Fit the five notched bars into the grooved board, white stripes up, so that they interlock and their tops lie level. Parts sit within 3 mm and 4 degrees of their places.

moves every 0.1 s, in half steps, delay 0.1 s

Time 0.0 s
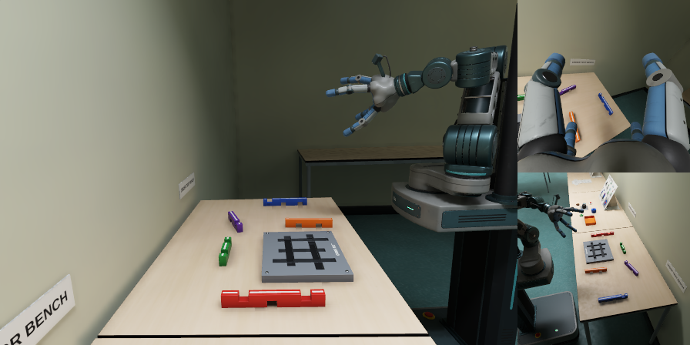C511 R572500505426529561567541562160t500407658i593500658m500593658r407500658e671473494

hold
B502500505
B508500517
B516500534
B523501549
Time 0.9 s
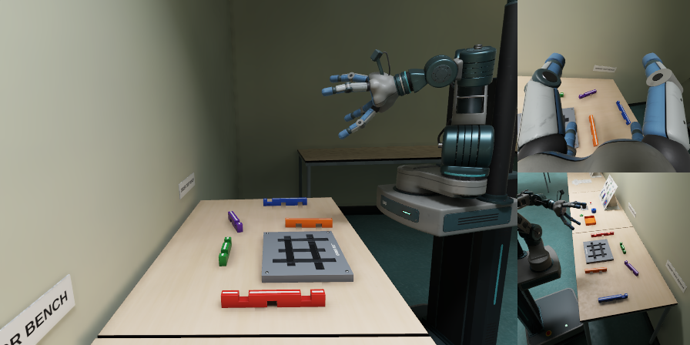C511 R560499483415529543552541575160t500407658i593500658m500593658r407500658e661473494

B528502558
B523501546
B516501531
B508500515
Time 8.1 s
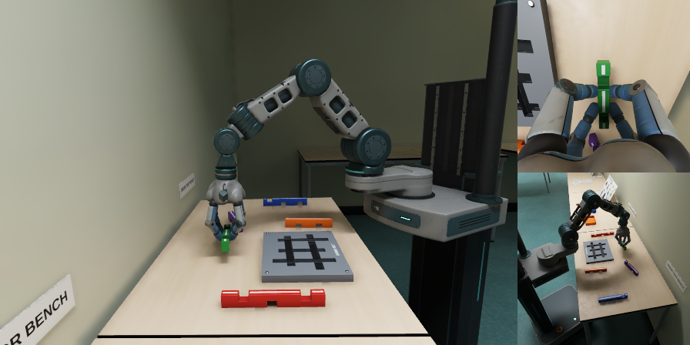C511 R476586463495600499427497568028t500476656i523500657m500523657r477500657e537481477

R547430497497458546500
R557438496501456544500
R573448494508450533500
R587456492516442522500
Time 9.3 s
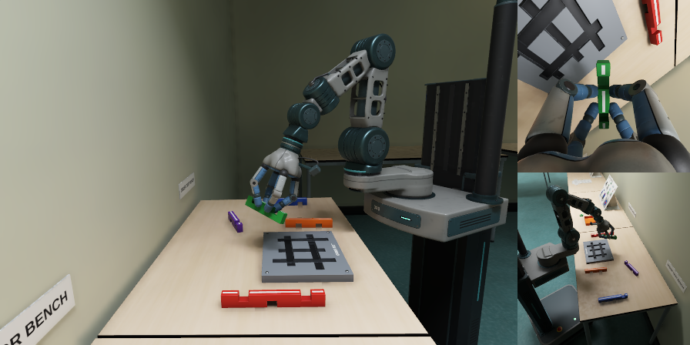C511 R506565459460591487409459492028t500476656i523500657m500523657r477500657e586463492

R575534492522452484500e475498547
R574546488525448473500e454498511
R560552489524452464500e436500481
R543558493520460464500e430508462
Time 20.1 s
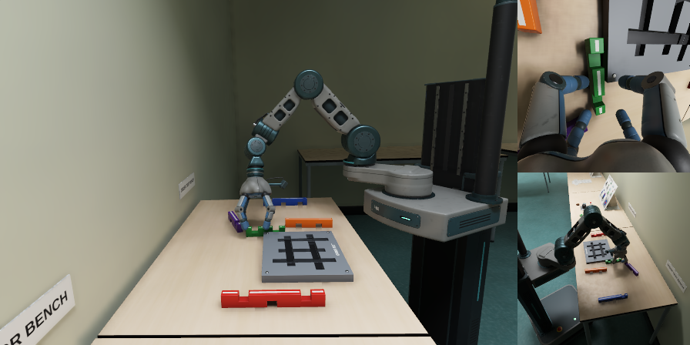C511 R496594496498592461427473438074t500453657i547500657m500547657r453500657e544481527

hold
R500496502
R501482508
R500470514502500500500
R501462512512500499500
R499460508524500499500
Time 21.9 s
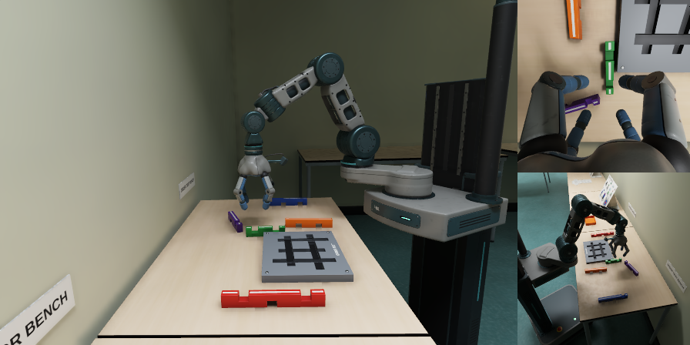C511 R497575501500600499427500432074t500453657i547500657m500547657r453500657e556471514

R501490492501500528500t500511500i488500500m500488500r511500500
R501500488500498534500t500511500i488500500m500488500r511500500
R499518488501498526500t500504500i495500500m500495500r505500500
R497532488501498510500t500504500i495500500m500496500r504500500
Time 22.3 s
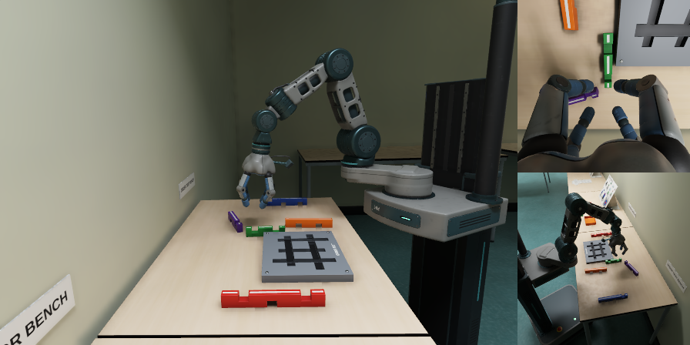C511 R496574500485599500428489432053t500464657i536500657m500536657r463500657e564467515

R495542489499498488500t500503500m500498500r504500500
R497542494499498472500t500503499i494500498m500494498r505500499
R496536496499498470500t500501500i499500500m500499500r502500500
R496528498501498476500t500504499i494500498m500494498r505500498
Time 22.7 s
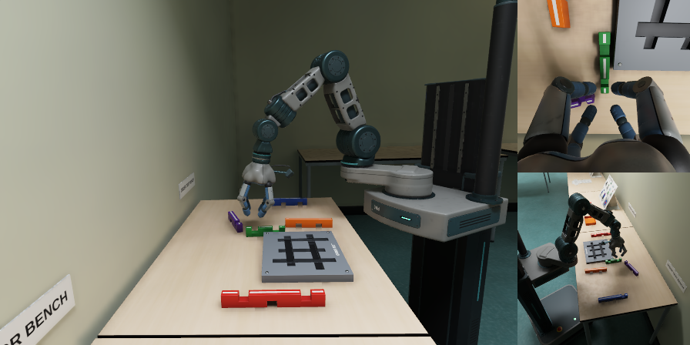C511 R496582498487599500429491431041t500470657i530500657m500530657r469500657e557470512

R498518500500498486500t500498501i502500501m500502501r499500501
R500512498499500492500t500503499i495500498m500495498r505500498
R500506500t500498501i503500501m500503501r498500501
R500504500500500500500r499500501
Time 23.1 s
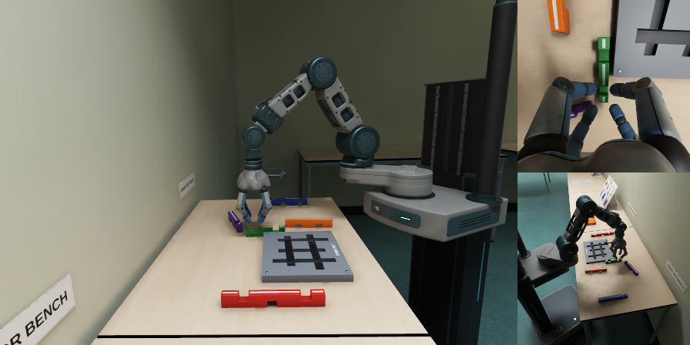C511 R496586497500600500429500430038t500471657i527500656m500528656r471500656e549474510

hold
hold
hold
R500514500
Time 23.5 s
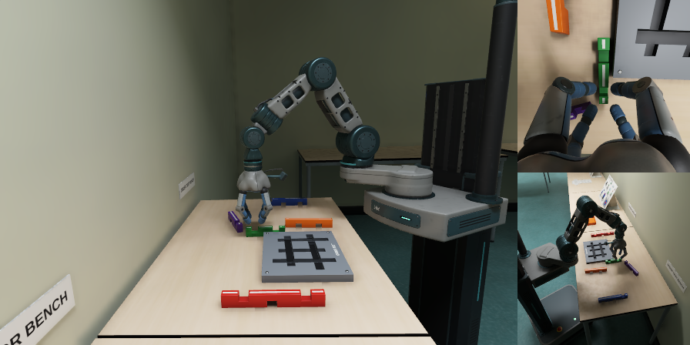C511 R496587497500600500429500430041t500470658i529500657m500530657r470500657e549475510

R500528500
R498534500
R500534500
R500526500
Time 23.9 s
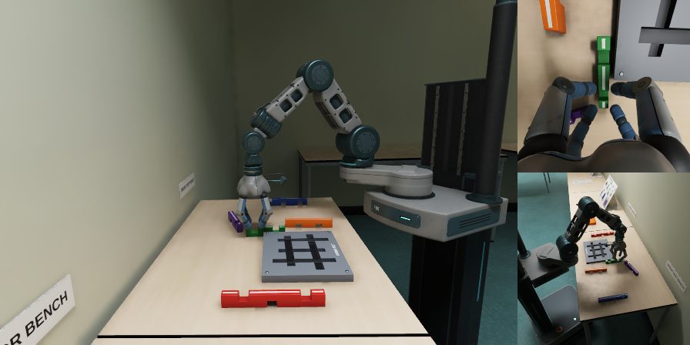C511 R496591497500600500429500430041t500470658i530500657m500530657r470500657e546477509

R500516500
hold
hold
hold
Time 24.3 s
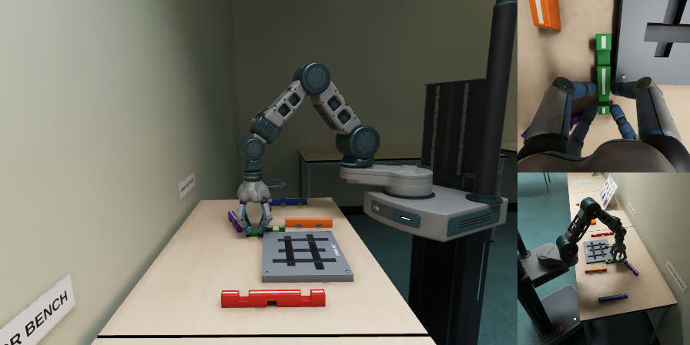C511 R495595497500600500429500430041t500470658i529500657m500530657r470500657e544478509

Rt500505500i497500501m500496500r505500500
R502502500e501506506
Rt500505500i496500501m500496500r505500500
Rt500501500i499500500m500496500r505500500
Rt500503499i496500499m500496499r504500499
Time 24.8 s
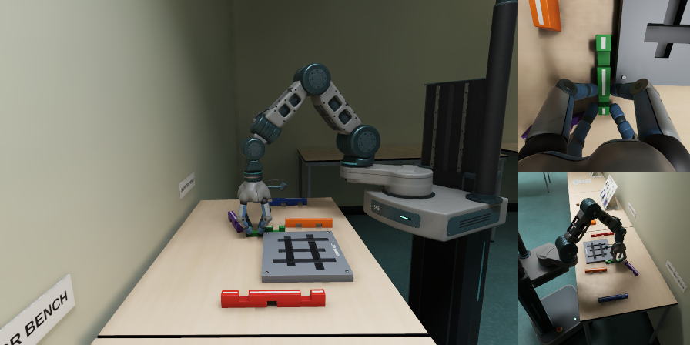C511 R496595497500600500429500430034t500474658i526500658m500527657r474500658e545479510

Rt500509496i487500494m500488495r512500494
Rt500514493i479500489m500481490r520500489
Rt500514493i478500488m500479489r522500488
Ri479500489r520500490
R500500500t500508497i486500494m500487494r513500494
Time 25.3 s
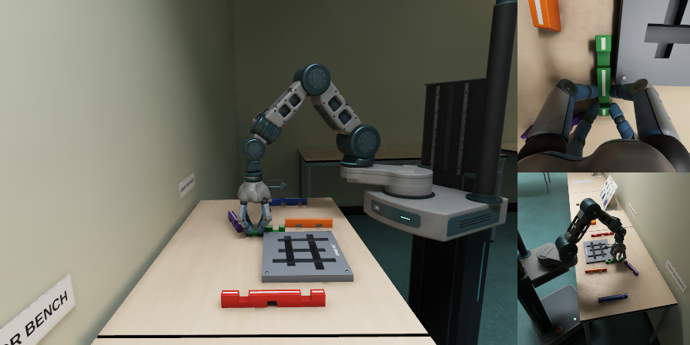C511 R496596497500600500429500430028t500477656i523500656m500524656r478500656e545479510

hold
hold
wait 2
R500490500
R500472500
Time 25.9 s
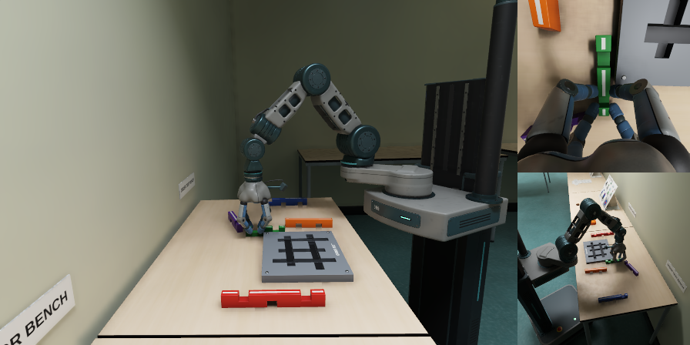C511 R496596497500600500429500430028t500477656i524500657m500524656r477500656e545479510

R502450498500500504500
R505430492501500512500
R514416481499500526500
R524408466497500544500t500509496i484500493m501486494r514500494
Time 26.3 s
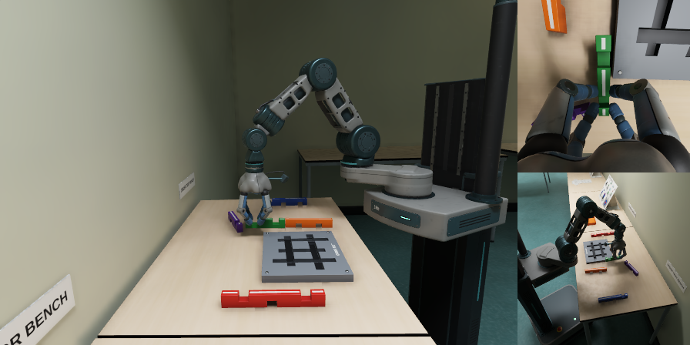C511 R496586496496600500429497430028t500476657i524500657m500524656r477500656e552474511

R538414448496502550500i485500493m501487494r513500494
R550428429493502544500i484500492m501486493r514500493
R554456413489500527500m501486493
R557486406489500507500t500511495i482500491m501483492r516500492
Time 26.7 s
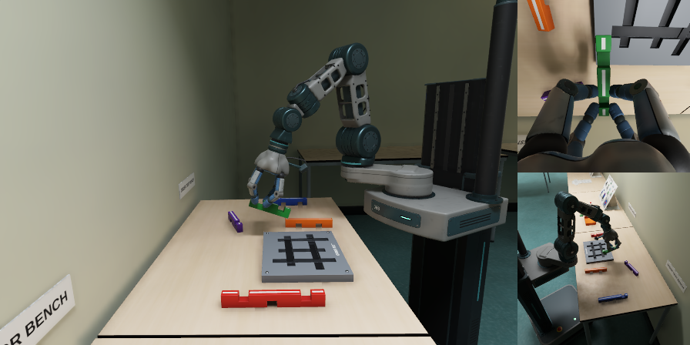C511 R503568486464593496434471431028t500477656i524500657m500524656r477500656e577464515

R555518404494500483500t500512495i480500490m501481491r519500491
R548546411500500460500t500513494i479500489m501480490r520500490
R538564430508500451500m501480490e418520420
R526572449511500455500m501480490
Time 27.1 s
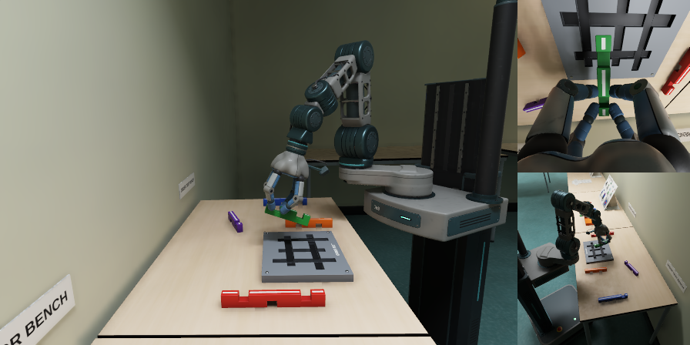C511 R515570466472596493431474433028t500477656i523500656m500524656r477500656e576464508

R518566468510500465500
R510554479505500476500
R505540491501500488500
R502526496500500496500
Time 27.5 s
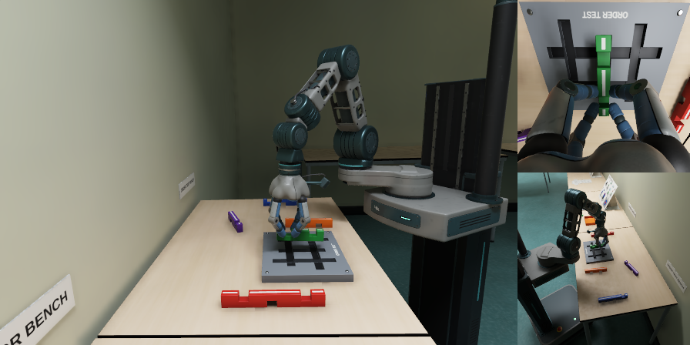C511 R520584458498600500427498432028t500477656i523500656m500524656r477500656e561470493

R500514498t500510496i482500492m501484493r516500493
R500506500t500508497i486500494m501487495r513500495
R500502500m501487494r513500494
Ri485500493m501487494
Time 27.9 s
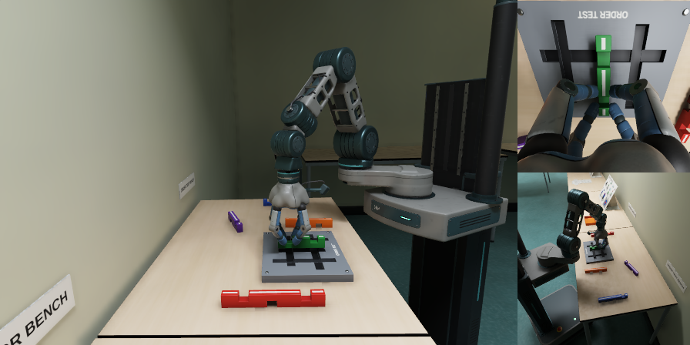C511 R520588457500600500427500432028t500477656i524500656m500524656r477500656e558471491

R500500500m501487494
Rm501487494
Rm501487494
R500502500500500498500m501487494
R502506500501500492500m501487494
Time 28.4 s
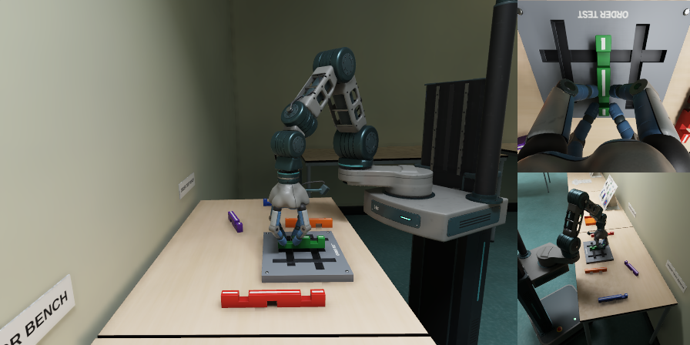C511 R520588457500600500427500432029t500477657i524500657m500524656r477500657e558471491

R502510500499502490500m501487494
R500510500m501487494
R500510500500500498500m501486494
R498508498m501486494
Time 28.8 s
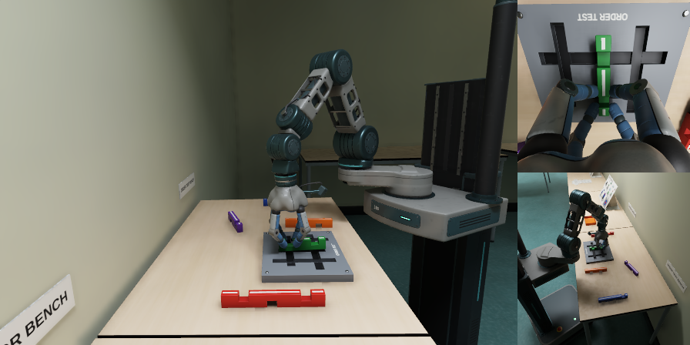C511 R520590458505600500426503433029t500477657i524500657m500524656r477500657e555473490

R498506500500500502500m501487494
R498504502500500504500m502487494
R500502500501500506500m502486494
R502504500m502486494
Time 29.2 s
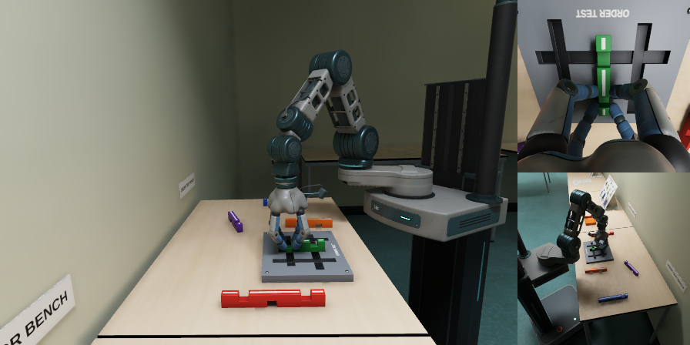C511 R520592457503600500426502432028t500477657i524500657m500524656r477500657e555473489

R502508500500500504500t500510496i483500492m502484493r515500493
R502510500t500508497i485500493m502487494r513500494
R500508500m502487494
R500506500m502487494
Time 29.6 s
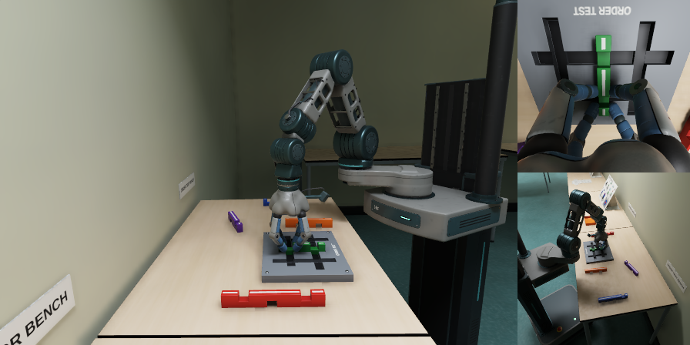C511 R520593457501600500426500432028t500477657i524500657m500524656r477500657e555473488

Rm502487494
Rt500509496i484500492m502485493r514500493
Rt500508497i485500493m502486494r513500494
Rt500507497i487500494m502488495r511500495
Rt500503499i495500498m501495498r505500498
Rt500499500i501500500m500501500r499500500
Rt500497500i503500500m500503500r497500500
Rt500497500i503500500m500503500r497500500
hold
Rt500497500i503500500m500503500r497500500
R500486500t500496500i504500500m500504500r496500500
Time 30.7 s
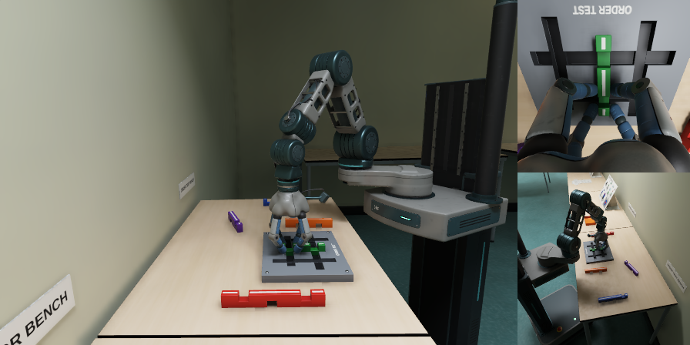C511 R520594457501600500426501432035t500473657i527500657m500527657r474500657e555474488

R500466498t500496500r496500500
R501442492497500508500m500502501r497500501
R500424484492500517500t500496501i504500501m500504501r495500501
R500412464484500532500
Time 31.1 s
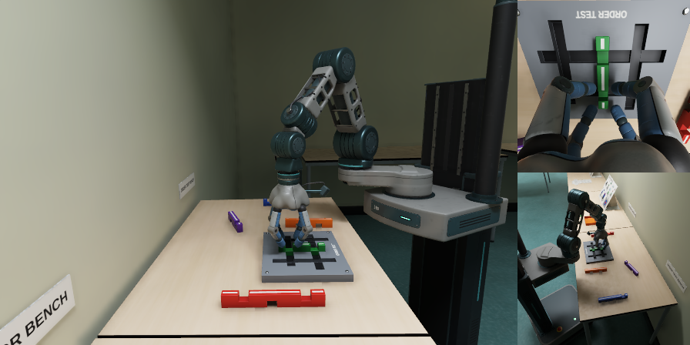C511 R520589457500600500426500432043t500469657i531500657m500531657r470500657e559471491

R499408441479500546500r497500500
R497422417475500543500t500499500
R494442397476498532500i501500500
R489470384484498514500
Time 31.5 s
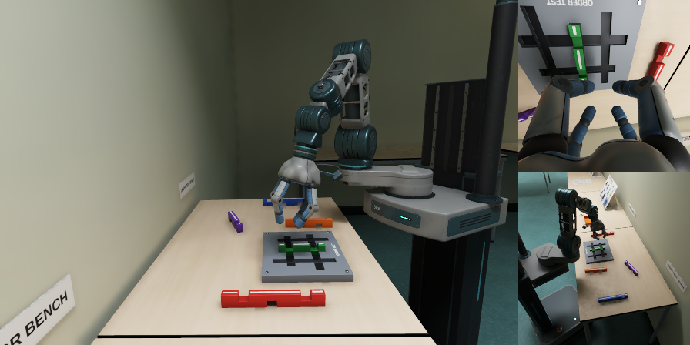C511 R519570447474596487430472434049t500466658i534500658m500534658r466500658e574464500

R488494378492498497500
R485524380506498479500
R484550390520498462500
R486566410527498459500e418566366
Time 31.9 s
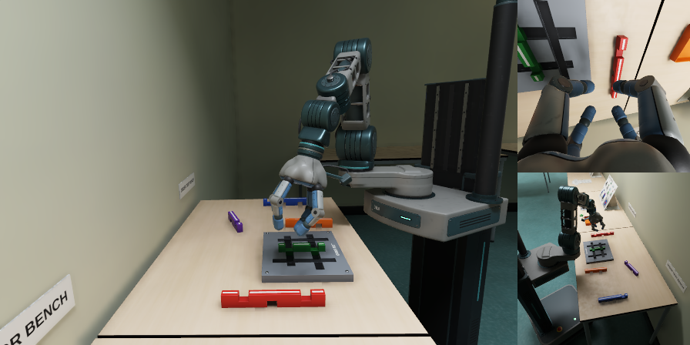C511 R517565422469592478433462436050t500465658i534500658m500534658r466500657e568467483

R489570436526500465500
R494560461519500478500
R497550473510500487500
R499536488503500494500
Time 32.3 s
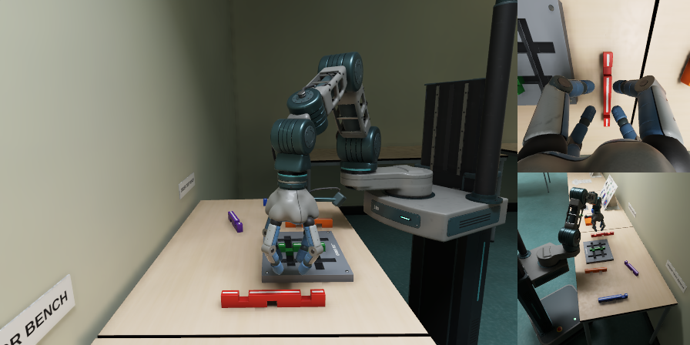C511 R515581405497600498427497432050t500465658i534500658m500534658r466500657e554481458

R498524496500500498500
R498512498
R498504496
hold
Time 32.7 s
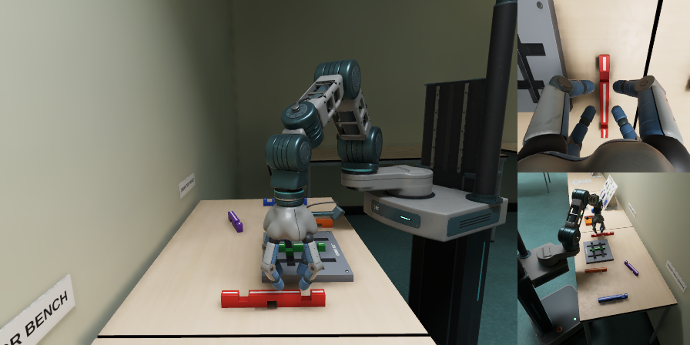C511 R515586403500600500427500432050t500465658i535500658m500534658r466500657e551485454

R500500500
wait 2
R500514502
R500528502t500501500i499500500m500499500
R500536500t500505499i493500498m500493498r507500498
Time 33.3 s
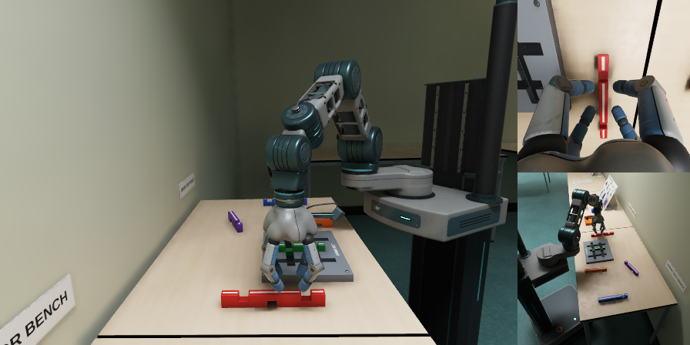C511 R515588403500600500427500432050t500465658i535500658m500534658r466500657e551485453

R500534500t500503500i497500500m500497500r503500500
R502526500t500506498i491500497m500491497r508500497
R500516500t500500501i501500501m500501501r499500501
Rt500499501
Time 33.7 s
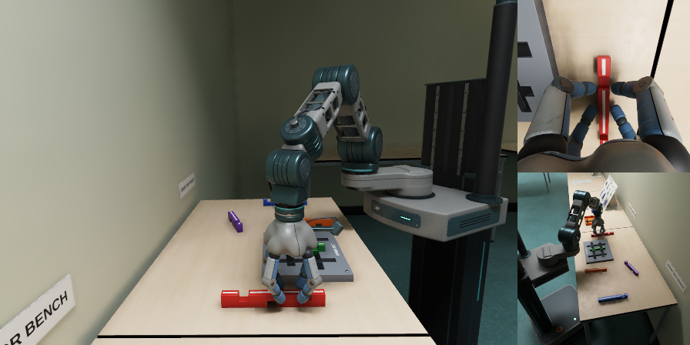C511 R515595403500600500427500432041t500470657i530500657m500530657r470500656e550488451

R500502500t500498501
Rt500499500
Ri501500500m500501500
Rt500506500i495500500m500495500r505500500
Rt500506500
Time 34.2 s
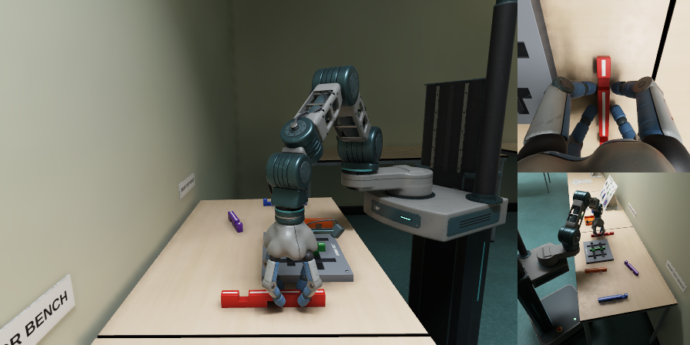C511 R515596403500600500427500432044t500469658i531500658m500531658r469500657e549488451

Rt500506500i495500500m500495500r505500500
Rt500506500i494500500m500494500r505500500
Rt500501500i494500500m500497500r505500500
Rt500502499i498500499m500498499r501500499
Rt500507496i490500495m500490495r509500496
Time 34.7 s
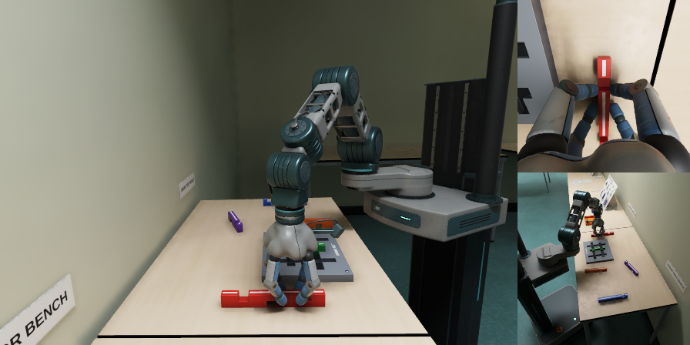C511 R515595403500600500427500432032t500475658i526500659m500526658r475500658e549488451

Rt500513494i482500491m500482491r517500492
Rt500517492i476500488m500476488r523500489
Rr521500489
Rt500515493m500478489
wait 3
R500496500
R500482500
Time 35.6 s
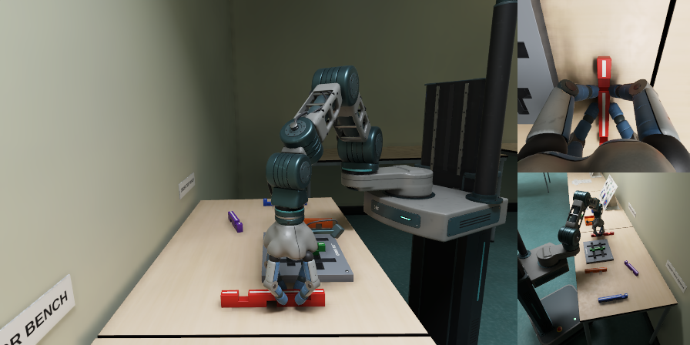C511 R515596403500600500427500432028t500477657i524500657m500524657r477500657e549489451

R502464502500498500500
R503442508495488506500
R506426517490476513500
R513420532483468526500
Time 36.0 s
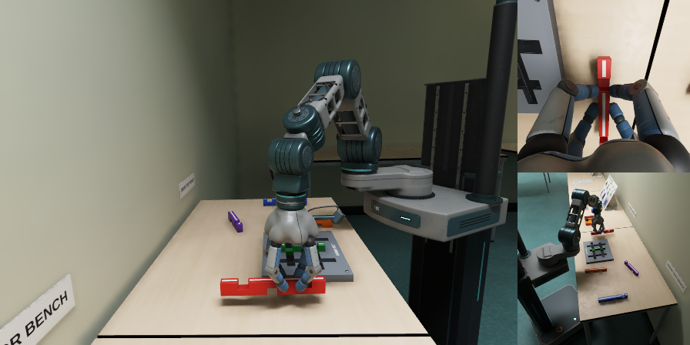C511 R516586404497600497431496428028t500477657i524500657m500524657r477500657e552484454

R519422544480462536500
R525432561481458542500
R528442572487454543500
R533454586502446534500
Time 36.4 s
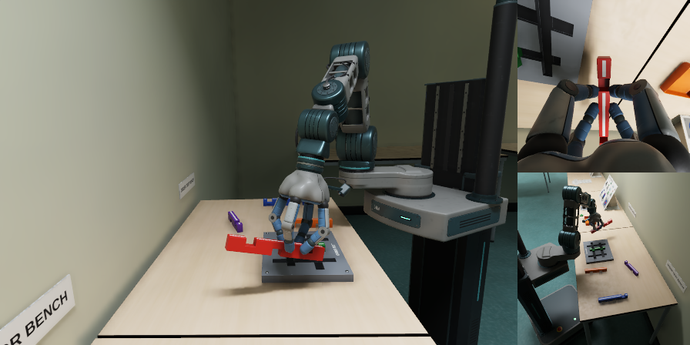C511 R519571414474594479459470414028t500477657i524500657m500524657r477500657e565470475

R537464601517442528500
R540480609528440521500
R542496611534438516500
R539512605538440506500
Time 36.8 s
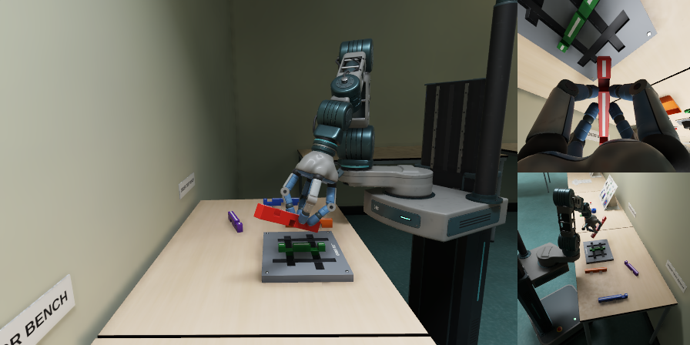C511 R527564436465591476506477403028t500477657i524500657m500524657r477500657e577464500

R533524598539444494500
R529536586536448480500
R526546573534454470500
R519552561528460467500e466510476
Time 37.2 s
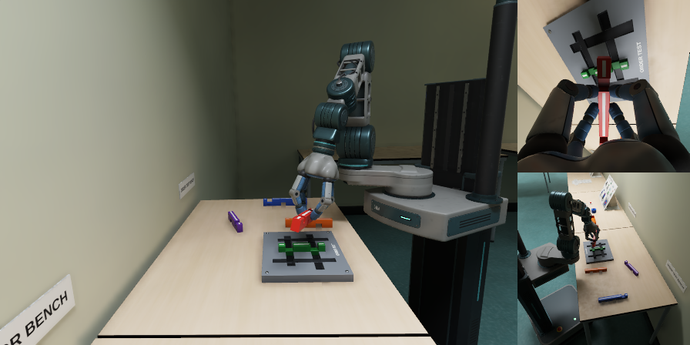C511 R533569454475596487541498409028t500477657i524500657m500524657r477500657e581463511

R515554548521466470500
R510550535513476477500
R506542519506484487500
R505530513503488494500
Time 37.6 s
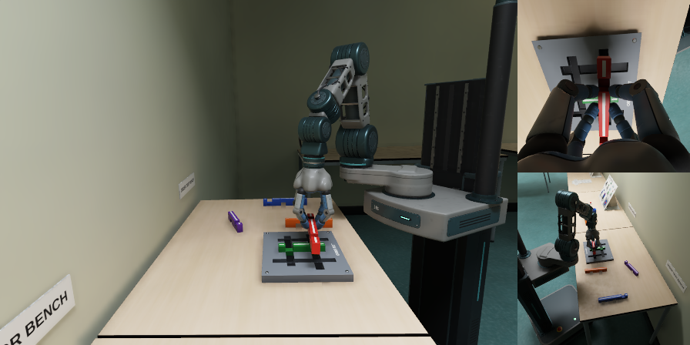C511 R537581465498600499564501423028t500477657i524500657m500524657r477500657e574465505

R503520508
R502510502500498498500
R500504500
R500500500500498500500
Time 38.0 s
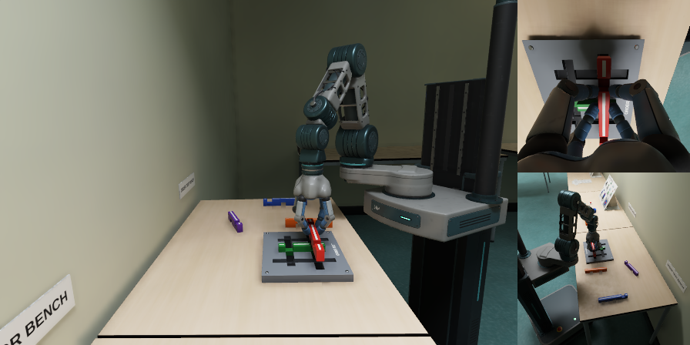C511 R538585467501600500568500426028t500477657i524500657m500524657r477500657e571467503

R500500500
hold
hold
R500502500
R500506502498500500500
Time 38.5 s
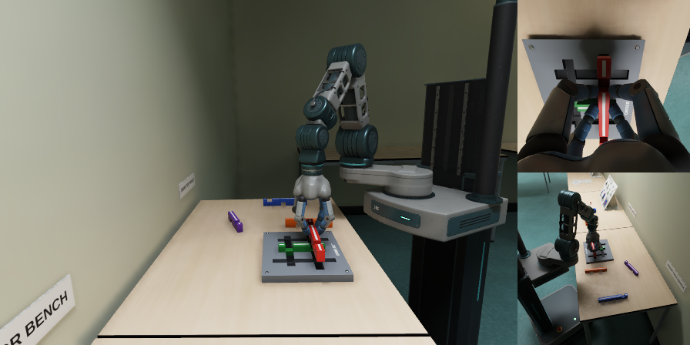C511 R538585467500600500568500427028t500477657i524500657m500524657r477500657e570467502

R498510502496500500500
R498510500496500500500
R500510500
R500510500498500500500
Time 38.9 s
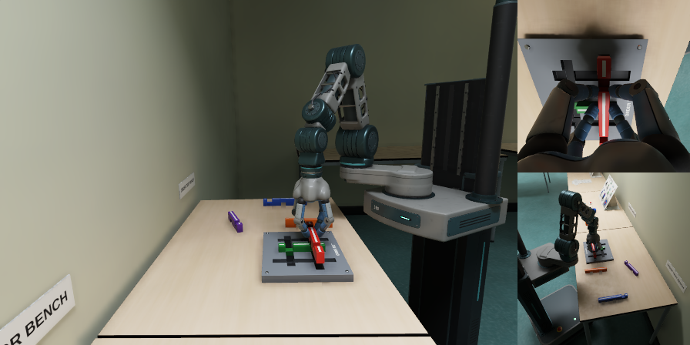C511 R538588467501600498568498427028t500477657i524500657m500524657r477500657e569467502

R500510500
R500510500498500502500
R500510500
R500508500
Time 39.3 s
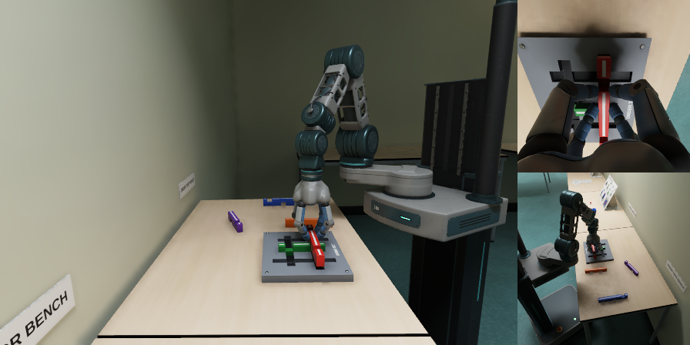C511 R538590467500600497568498427028t500477657i524500657m500524657r477500657e568468501

R500506500
R500506502
R502506504502500498500t500514494i477499488m501479490r520499490
R500506502504500498500
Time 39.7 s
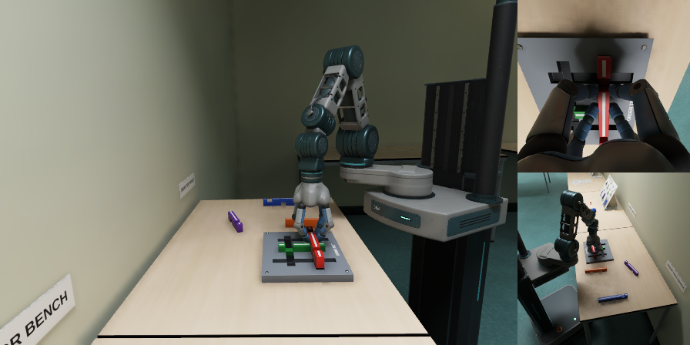C511 R538591467500600497568498427028t500477657i524500657m500524657r477500657e568468500

R500506498
R500506498502500500500
R500508498
R500508498
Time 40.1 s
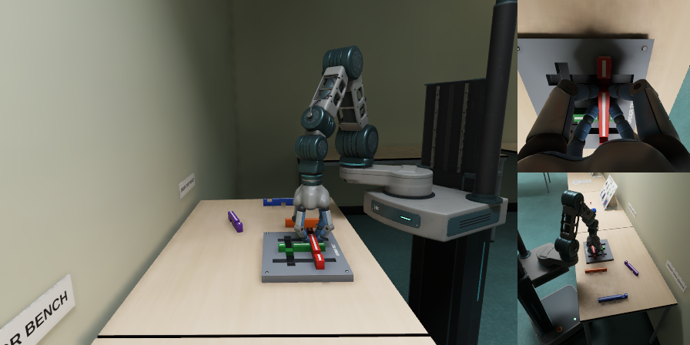C511 R538593467501600500568499427028t500477657i524500657m500524657r477500657e566469498

R500506500i477499488m501478490r520499490
Ri477499488m501478490r520499490
Ri477499488m501479489r520499490
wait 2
R500502500t500507497i488499494m501489495r511499495
Rt500501500i501500500m500500501r501500500
Rt500498500i502500500m500502500r498500500
Rt500496500i504500500m500504500r496500500
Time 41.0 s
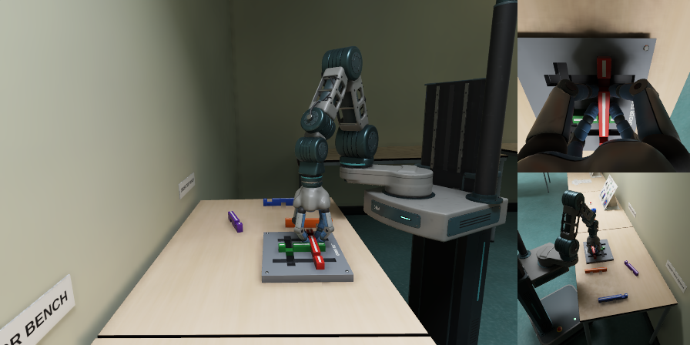C511 R538594467501600499568499427030t500476657i525500657m500525658r476500657e565470497

hold
hold
Rm500502500r498500500
Rt500499500m500502500
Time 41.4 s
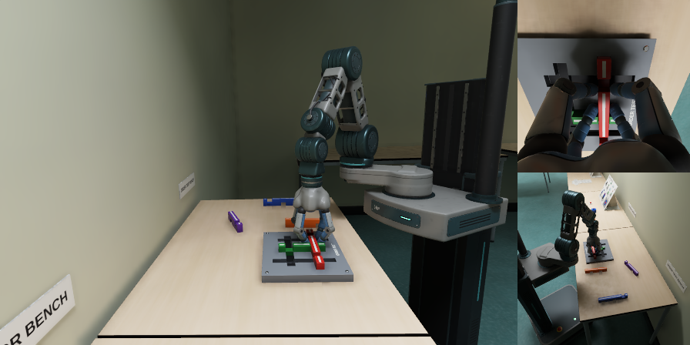C511 R538594467501600499568499427035t500473657i528500657m500527657r473500657e565470497

R500490500r498500500
R498472500500502500500m500503500
R495450506500508504500r499500500
R487430513497518512500t500499500m500500501
